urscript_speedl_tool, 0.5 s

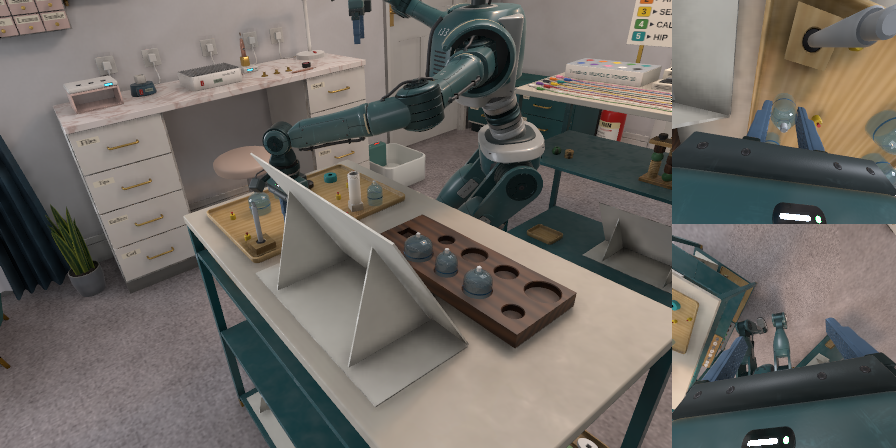R 61 221 1644, 0 100 0, 16 0 99, 110. L -148 519 921, 0 100 -1, -60 1 80, 33. Base. Camera 558, -4 50 87, 100 9 0

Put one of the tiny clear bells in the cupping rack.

speedl(in_tool([0.000, 0.000, 0.000, 0.00, 0.00, 0.00]), a=5) # right
rq_move(0) # right
speedl(in_tool([-0.005, -0.061, -0.189, 0.00, 0.00, 0.00]), a=5) # left
rq_move(204) # left
set_base([0.000, 0.000, 0.000])
